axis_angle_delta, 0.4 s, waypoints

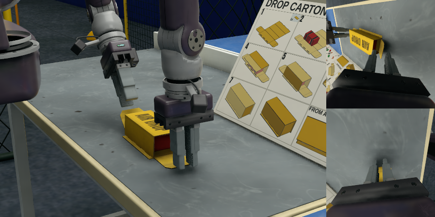R 378 -172 21, 0 -1 -100, -100 4 0, 16. L 391 99 67, -3 -62 -79, 3 79 -62, 26. Base. Camera -74 -965 416, 44 84 -31, 88 -47 -3

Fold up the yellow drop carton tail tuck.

right position: 0.0 0.0 0.0
left position: 0.0 0.2 -1.2; rotation: -1.00 0.04 0.01 2.7; gripper: 2.3
base: 0.0 0.0 0.0
